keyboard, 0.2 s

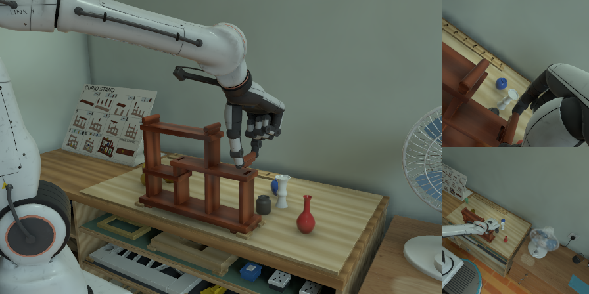R 64 272 883, 4 100 6, 54 -7 84, 33, tips 21 28 177, 21 103 178, 9 64 89, -15 61 79, -31 60 72. Base. Camera 475, 0 28 96, 100 0 0

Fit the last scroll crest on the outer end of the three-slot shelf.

> a1 f8 s1 x15
